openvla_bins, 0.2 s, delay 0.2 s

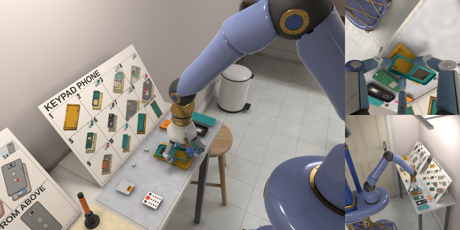R 29 128 821, 1 75 66, -96 -18 22, 53, tips 0 -34 138, 30 17 138, -30 17 138. Base. Camera 1467, -1 -76 -65

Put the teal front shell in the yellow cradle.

128 130 129 128 140 139 69 128 128 128 128 128 128 128 128 128 128 128 128
